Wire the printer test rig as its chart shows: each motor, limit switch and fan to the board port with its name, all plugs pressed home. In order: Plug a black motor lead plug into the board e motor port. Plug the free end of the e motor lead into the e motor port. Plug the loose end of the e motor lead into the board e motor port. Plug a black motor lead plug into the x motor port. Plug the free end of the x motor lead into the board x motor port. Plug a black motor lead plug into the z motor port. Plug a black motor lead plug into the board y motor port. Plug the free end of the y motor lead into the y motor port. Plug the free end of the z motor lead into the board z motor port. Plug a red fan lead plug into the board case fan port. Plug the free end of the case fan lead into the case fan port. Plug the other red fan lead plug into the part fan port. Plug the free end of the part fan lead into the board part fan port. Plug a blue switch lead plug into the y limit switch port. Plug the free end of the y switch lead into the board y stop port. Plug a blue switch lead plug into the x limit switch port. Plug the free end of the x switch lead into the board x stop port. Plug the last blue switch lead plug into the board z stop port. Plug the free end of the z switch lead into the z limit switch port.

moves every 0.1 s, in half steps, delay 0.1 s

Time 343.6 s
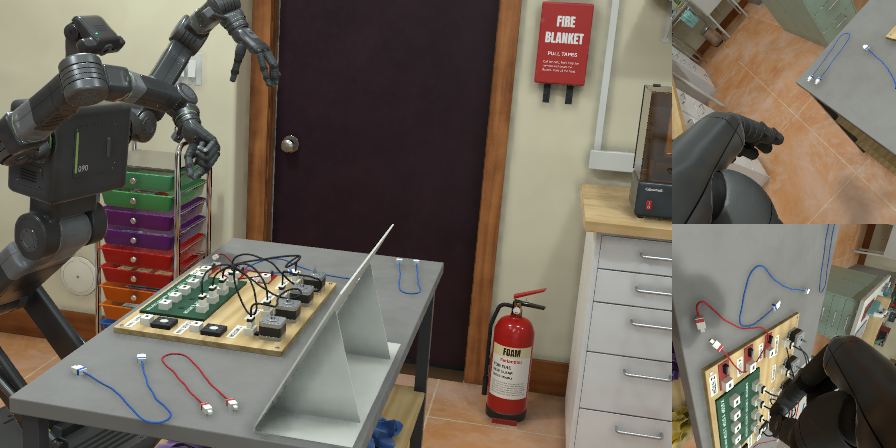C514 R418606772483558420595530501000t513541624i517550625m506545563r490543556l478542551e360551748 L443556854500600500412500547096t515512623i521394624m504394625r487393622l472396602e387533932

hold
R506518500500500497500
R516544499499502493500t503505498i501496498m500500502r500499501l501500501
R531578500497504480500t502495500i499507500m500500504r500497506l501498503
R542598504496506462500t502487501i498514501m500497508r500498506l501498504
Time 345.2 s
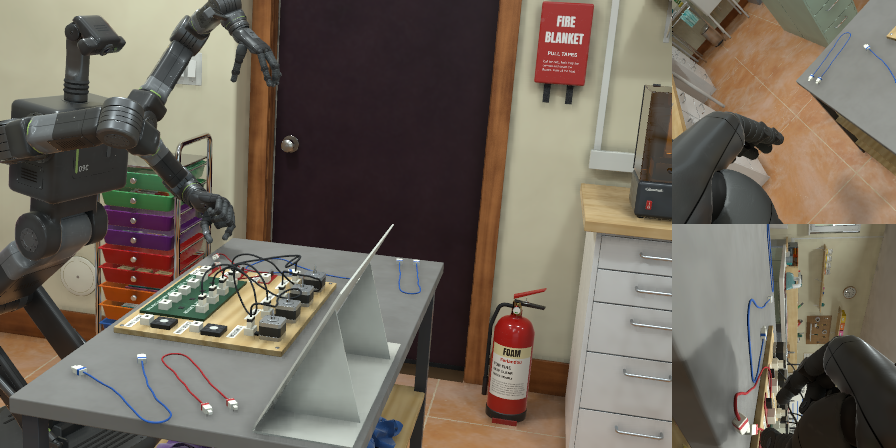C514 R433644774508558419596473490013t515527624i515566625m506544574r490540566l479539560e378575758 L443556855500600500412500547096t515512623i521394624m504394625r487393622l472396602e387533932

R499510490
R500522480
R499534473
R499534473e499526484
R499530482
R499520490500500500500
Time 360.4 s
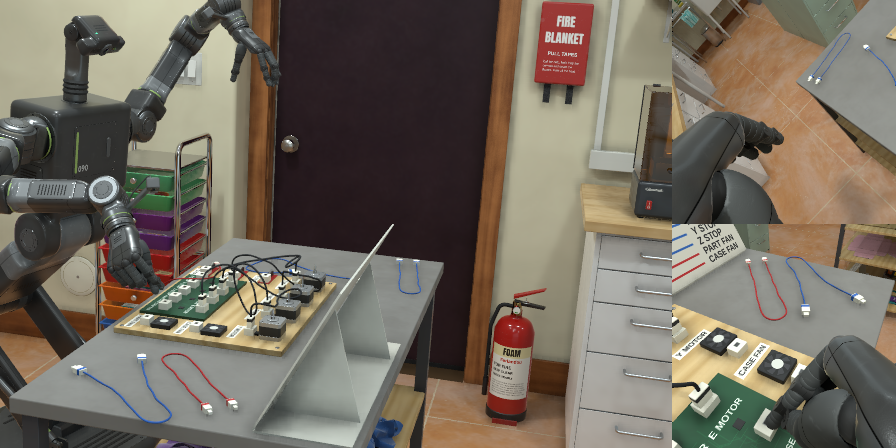C514 R419642667559581499496501400000t508551621i519539621m506546566r490543557l478541552e313608708 L443556854500600500412500547096t515512623i521394624m504394625r487393622l472396602e387534933

Re507542510
Rt507492504i498510504m500498500r500499502l501499502e510544513
Rm500497504r500498505l501498504e511544514
Rm500498506r500498506l501498506e515546516
Rm500498505r500499506e514546517
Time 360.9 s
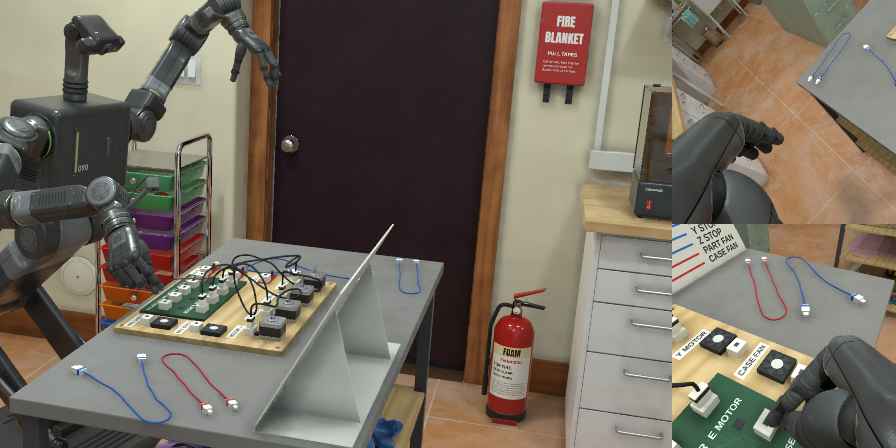C514 R418642667559581499496502400000t507549622i518542622m506544567r490541560l479540554e315618711 L443556854500600500412500547096t515512623i521394624m504394625r487393622l472396602e387533933

R477488508499500499500t508492503i498511504r500499503l500499503
R446474516499498496500t507485503i497518504m500499503r500500502l500500502
R419480517502490484500t507479502i497524503m500500502r500500502l500500502
R412500516506478469500t507479502i497523503m500500502r500500502l500500502
R419520514509470455500t506486501i498519501m500501502
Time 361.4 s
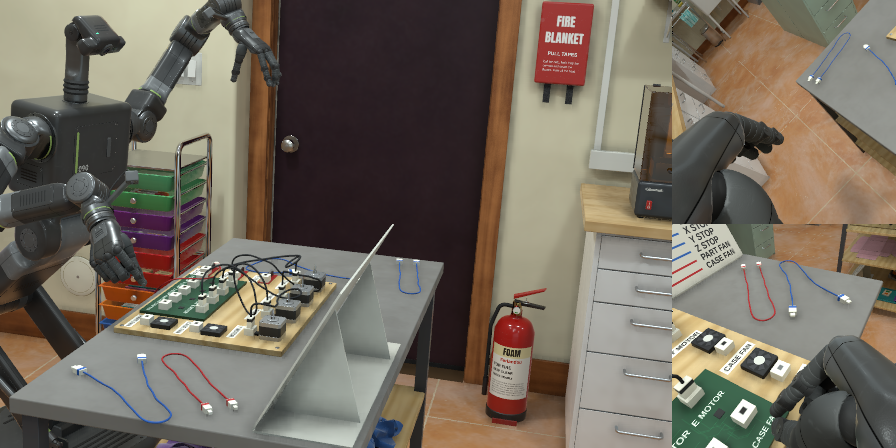C514 R408639670564577502501502400000t512535624i516557626m506543572r490541565l479540559e306623712 L443556854500600500412500547096t515512623i521394624m504394625r487393622l472396602e387534932

R433526512511468448500t502494500i500507499
R452528511512472449500i500502499
R466524508509480458500
R476522507508484465500
R482522507508484468500
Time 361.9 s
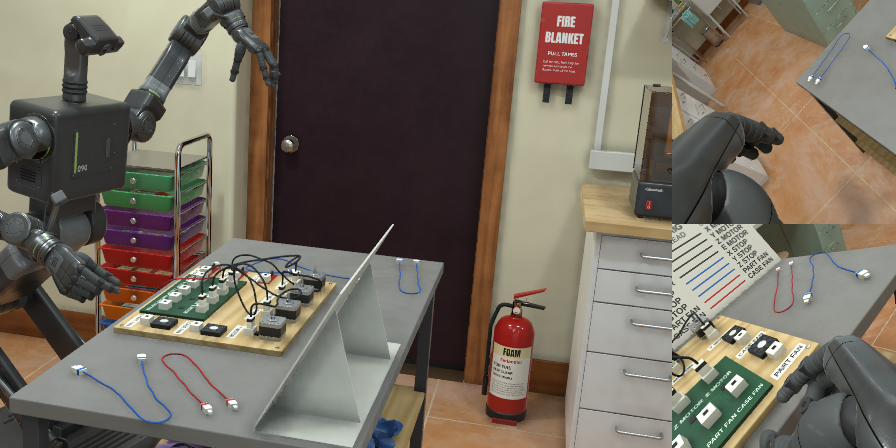C514 R395644673586546524524504403015t515526624i515568625m506544574r490540566l479539560e277613714 L443556854500600500412500547096t515512623i521394624m504394625r487393622l472396602e387534933

R482524504508486468500
R480524503505488468500e510486493
R483526505505488468500
R486526505505488468500
R484542510506486460500
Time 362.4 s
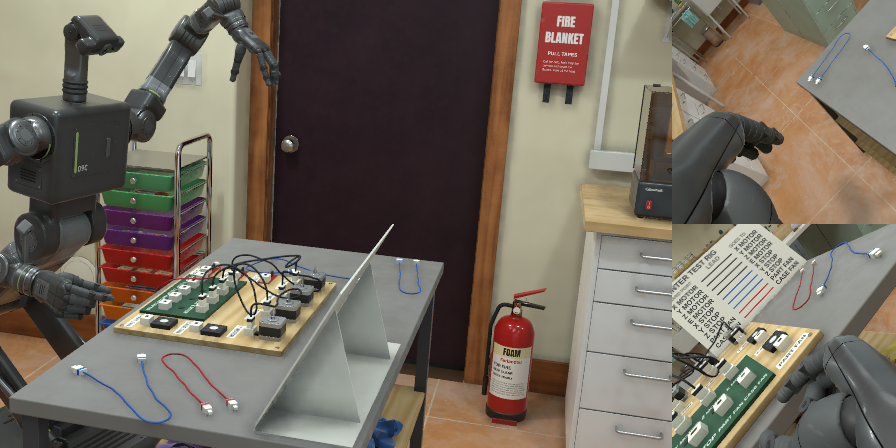C514 R391650674592519536536500407016t515526624i515568625m506544574r490540566l479539560e276609713 L443556854500600500412500547096t515512623i521394624m504394625r487393622l472396602e387534933

R481556512506484449500
R483578520508484445500
R485588525506486449500
R492592535503490463500
R498594544502494476500
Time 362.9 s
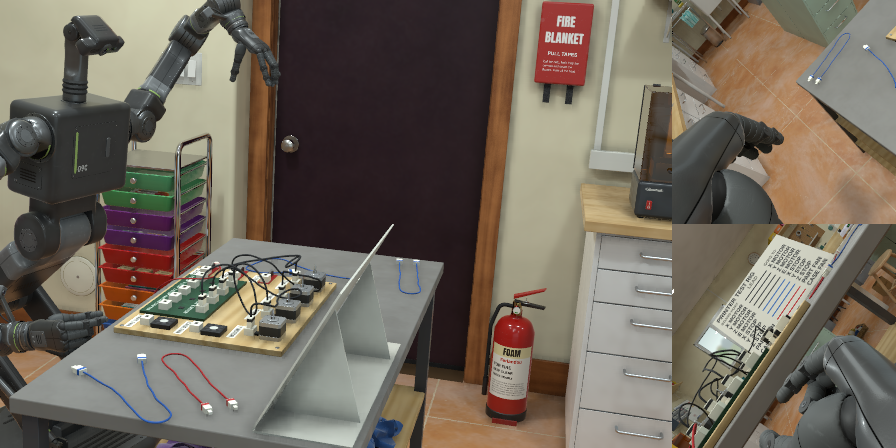C514 R386663677587483546545489411016t515526624i515568625m506544574r490540566l479539560e288631717 L443556854500600500412500547096t515512623i521394624m504394625r487393622l472396602e387534933

R508588551
R515584558
R522570560
R525556560
R522536546
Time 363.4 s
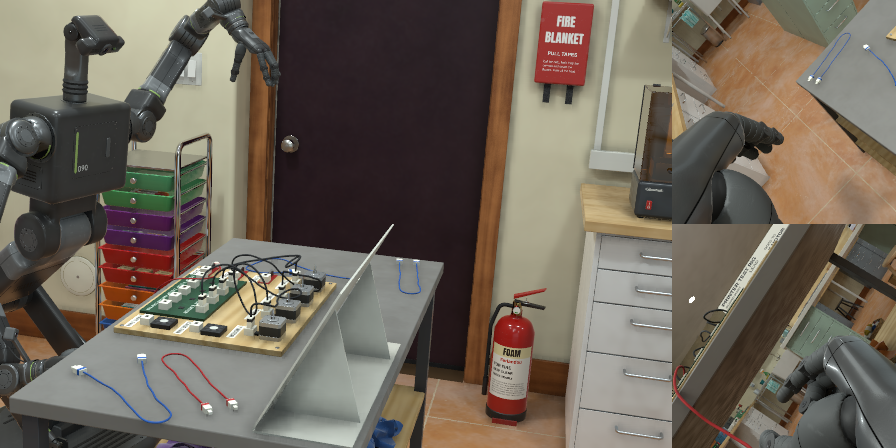C514 R389687692583474548546485412016t515526624i515568625m506544574r490540566l479539560e302650728 L443556854500600500412500547096t515512623i521394624m504394625r487393622l472396602e387534932

R515522533
R507508516
hold
hold
hold
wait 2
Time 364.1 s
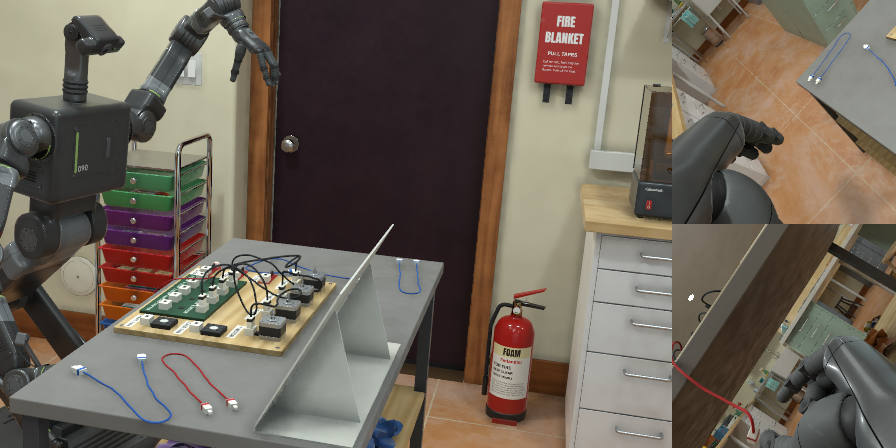C514 R392691698584474548546485412016t515526624i515568625m506544574r490540566l479539560e305654732 L443556854500600500412500547096t515512623i521394624m504394625r487393622l472396602e387534932

R501498499
hold
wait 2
R510498510t500501500i500499500
R520498517500500497500
R531498523
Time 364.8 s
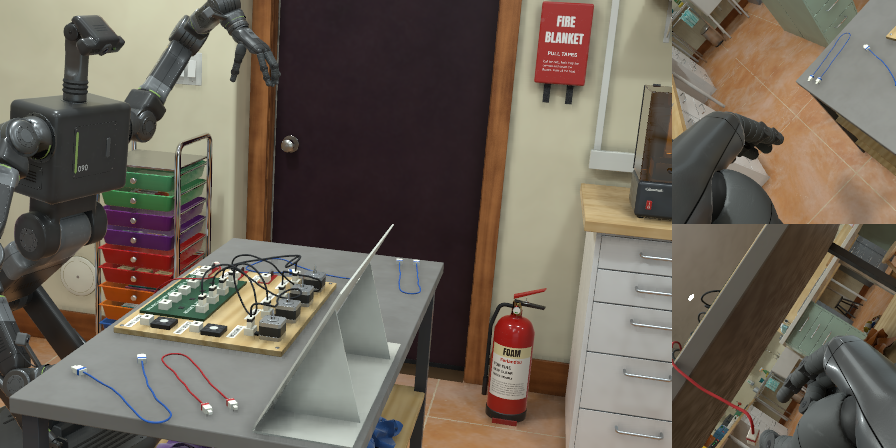C514 R392691698584474548546485412015t515526624i515568625m506544574r490540566l479539560e305654732 L443556854500600500412500547096t515512623i521394624m504394625r487393622l472396602e388534932

R536496526
R538494527
R535492525
R528492517
R517494512
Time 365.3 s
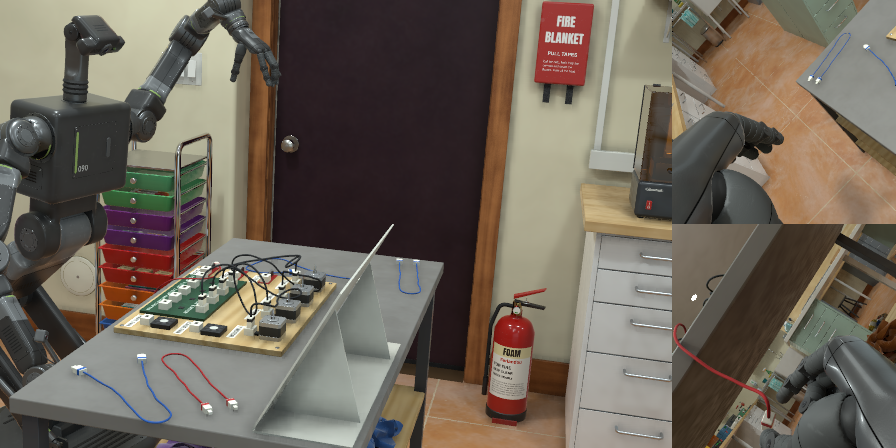C514 R401690704583473548546484412014t515526624i515567625m506544574r490540566l479539560e308655733 L443556854500600500412500547096t515512623i521394624m504394625r487393622l472396602e387534932

R507496504
R501498501
hold
Rt500505500i500495500
hold
Rt500505500i500495500
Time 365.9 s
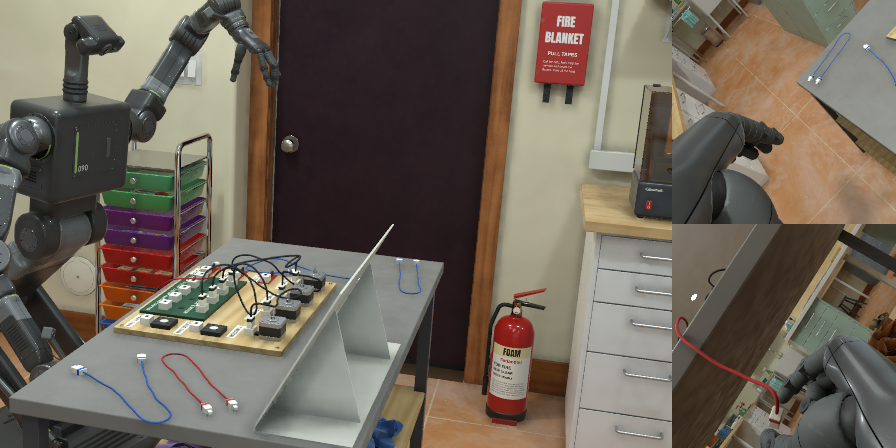C514 R403689705583473548546484412013t515527624i515567626m506544574r490540566l479539560e308655733 L443556854500600500412500547096t515512623i521394624m504394625r487393622l472396602e387534932

Rt499504500i500494500
Rt499504500i500495500
Rt500504500i501494500
Rt500505500i501494500
Rt501503499i501496499
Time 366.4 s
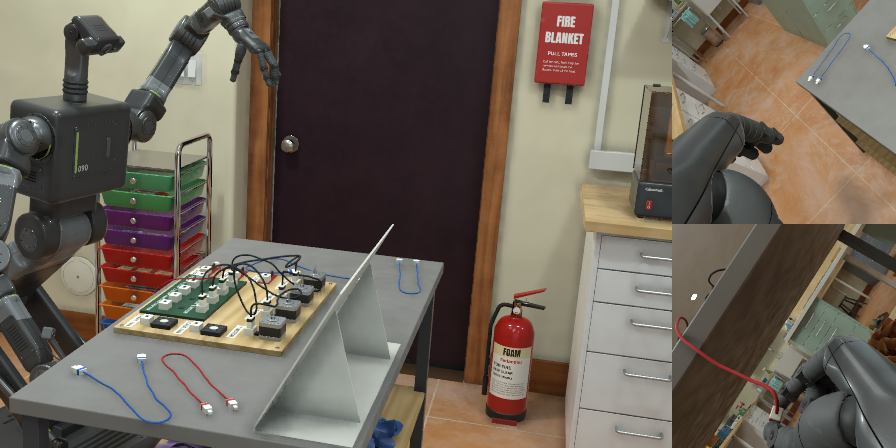C514 R403690705583473548546484412003t515534625i516559626m506544574r490540566l479539560e308655733 L443556854500600500412500547096t515512623i521394624m504394625r487393622l472396602e387534932

Rt501507498i501493497m500500498r500500498l500500498
Rt501509497i501491496m500500497r500500497l501500497
Ri501492497
Rt501510497i502491497m500500497r500500497l501501497
Rm500500497r500500497
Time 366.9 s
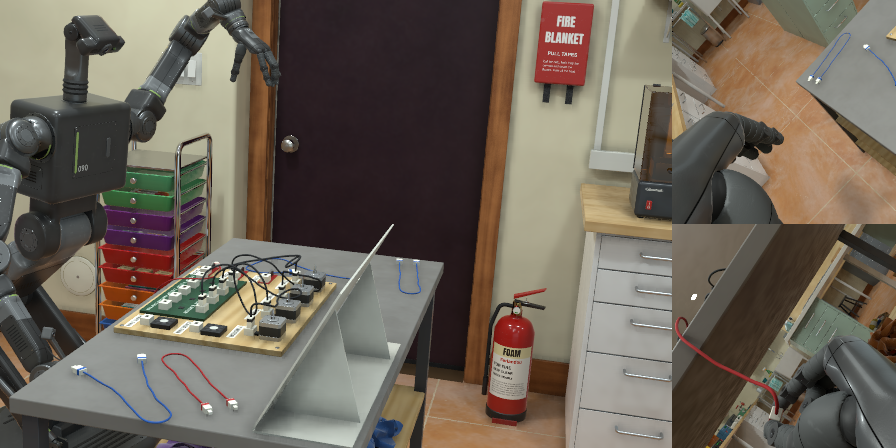C514 R403690705583473548546484412001t515535625i516557625m506544572r490540563l479539557e308655733 L443556854500600500412500547096t515512623i521394624m504394625r487393622l472396602e387534932

Rm500500497l500500498
Ri501491497m500500497r500500497l500500498
hold
Rm500500497r500501497l500501498
hold
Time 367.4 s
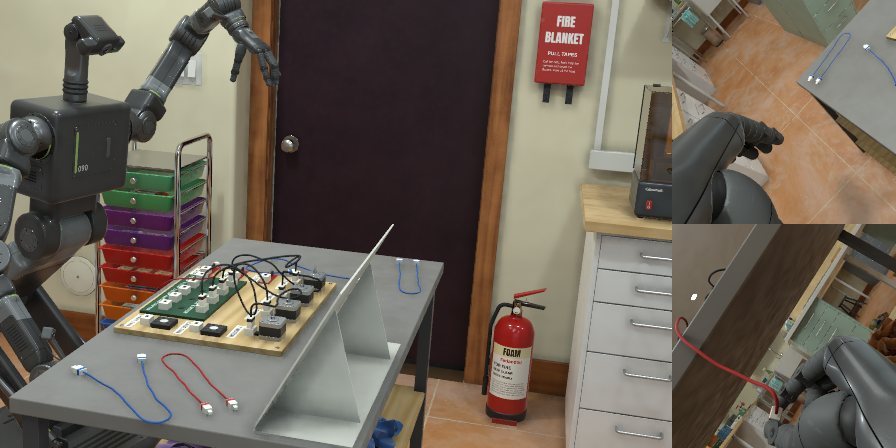C514 R403690705583473548546484412001t515535624i517557625m506544567r490540559l479540554e308655733 L443556854500600500412500547096t515512623i521394624m504394625r487393622l472396602e387534932

Rm500500497r500501498l500501498
hold
Rm500501498r499501498l500501498
R500496500
R492492494
R480486486499498504500
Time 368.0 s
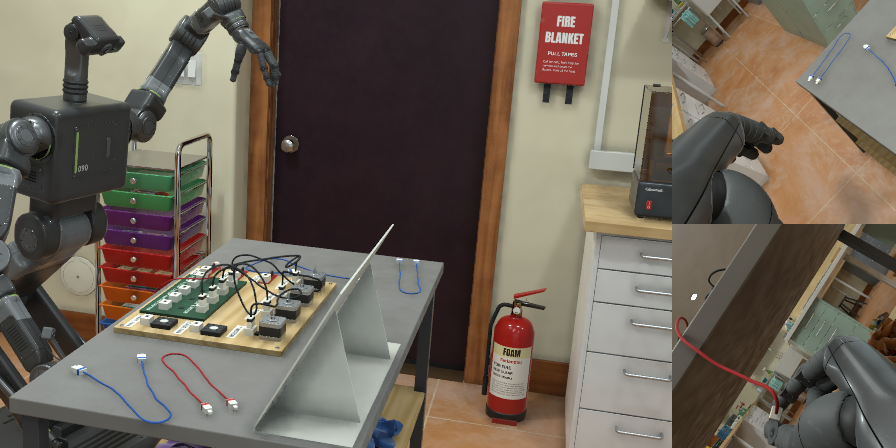C514 R403689705583473548546484412001t515535624i516557625m507545563r490542556l478542551e308655733 L443556854500600500412500547096t515512623i521394624m504394625r487393622l472396602e387534932

R468472470497498506500
R460456458496500507500
R460438453493500507500
R464426451490500507500
R475418454490498507500
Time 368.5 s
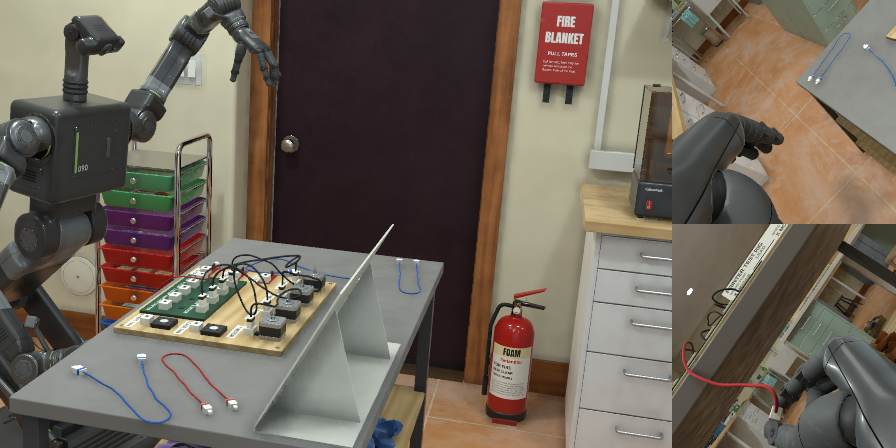C514 R395681698584478549547484413001t515535624i516557625m507545563r490542556l478542551e298647726 L443556854500600500412500547096t515512623i521394624m504394625r487393622l472396602e388534932

R482414459490500510500
R492406463488500514500
R499406465486502517500
R508404468486504517500
R515404472486506520500
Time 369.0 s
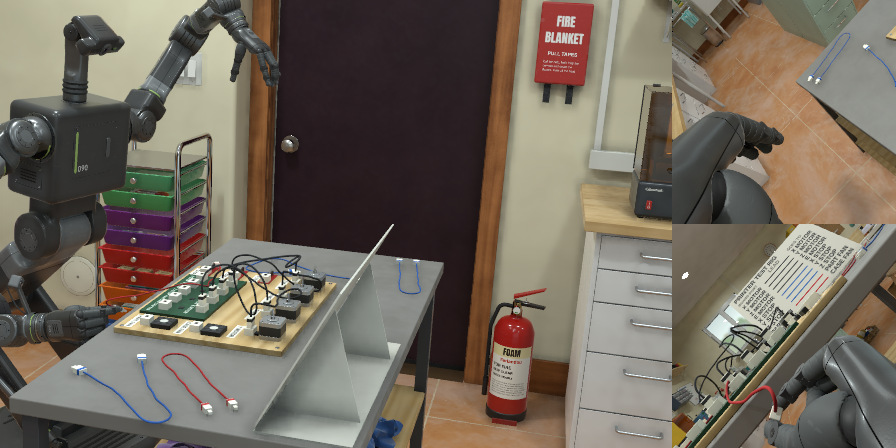C514 R392660687586492551549481415001t515535624i516557625m507545563r490542556l478542551e286629717 L443556854500600500412500547096t515512623i521394624m504394625r487393622l472396602e388534932

R527404476487508521500
R537406478487512521500
R548414481488516522500
R555414482490520524500
R558420485491524525500
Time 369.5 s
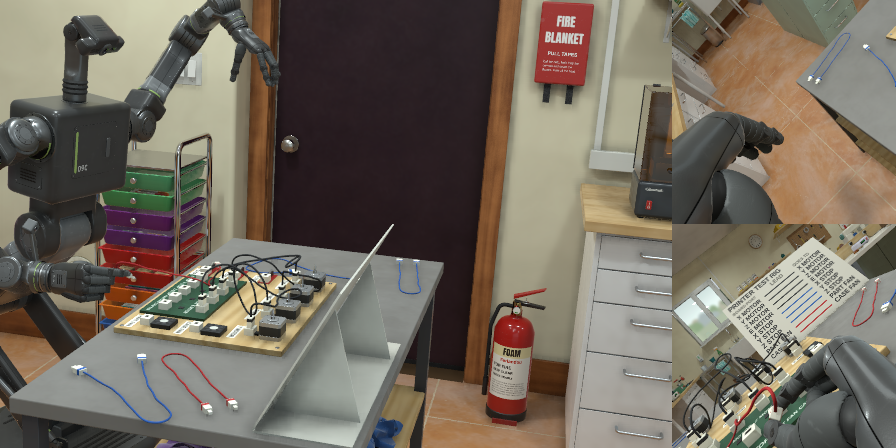C514 R399638680589513543545479413001t515535624i516557625m507545563r490542556l478542551e281613713 L443556854500600500412500547096t515512623i521394624m504394625r487393622l472396602e388534932

R553426488493524527500
R555436488495528530500e545562506
R558440483500534531500e576568504
R561462474507542535500e606552500
R557490470512546544500e619520496
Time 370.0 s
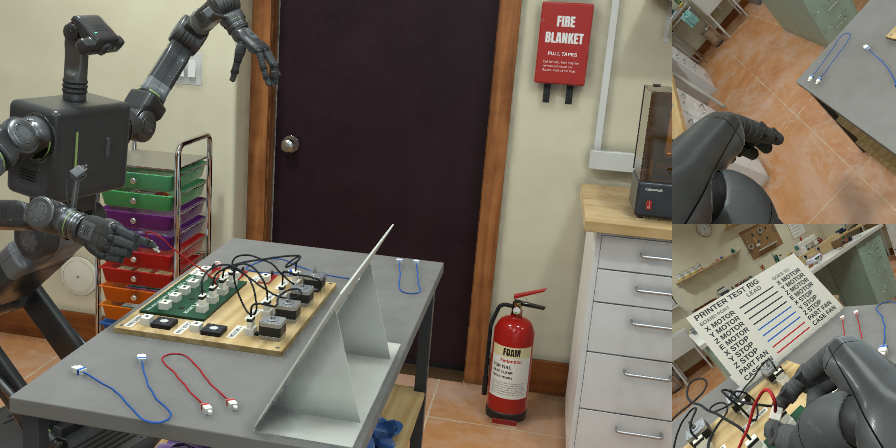C514 R414621676591537521528484405001t515535624i516557625m507545563r490542556l478542551e290622713 L443556854500600500412500547096t515512623i521394624m504394625r487393622l472396602e387533933

R546524470515550553500e623498498
R527556474515550561500e620490503
R510562485512540553500
R503548494508528537500
R499534499504520527500
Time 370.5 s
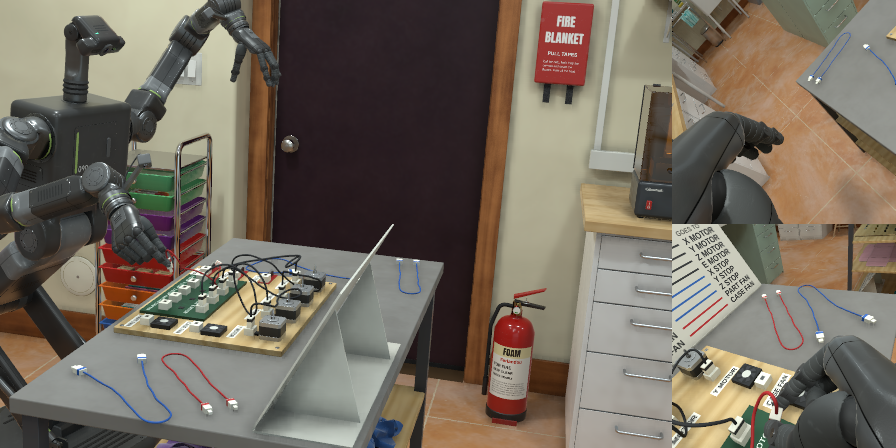C514 R422629668570571495493500400001t515535624i516557625m507545563r490542556l478542551e318623713 L443556854500600500412500547096t515512623i521394624m504394625r487393622l472396602e387534932

R497528500504516524500t502510497m500500499r500501500
R500524500504516521500e535478502
R503520500504516521500e537470501
R501514499503514520500e531470500
R499508501503510514500e524478502
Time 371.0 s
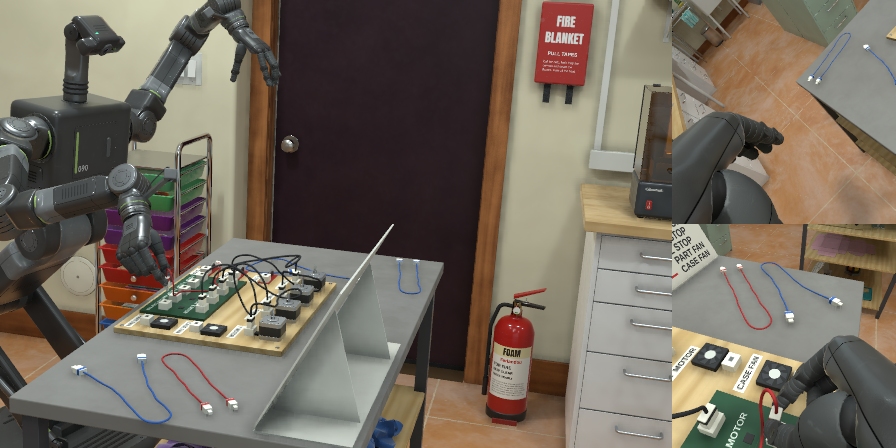C514 R422637667552584489478501402001t516535624i516557626m507545562r490543556l478542551e328619714 L443556854500600500412500547096t515512623i521394624m504394625r487393622l472396602e387534932

R499500501501506507500e510488502
hold
hold
R499498501
hold
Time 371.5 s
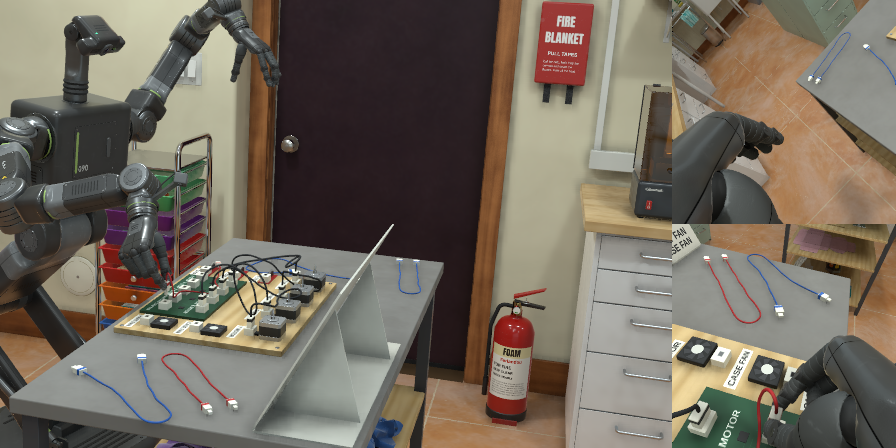C514 R422639667546588488473500404001t516535624i516557626m507545562r490543556l478542551e331616714 L443556854500600500412500547096t515512623i521394624m504394625r487393622l472396602e388534933

hold
hold
hold
R497498503
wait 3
R496502499i501490497
R494508497t502511497e493494496
R496512499e493492496
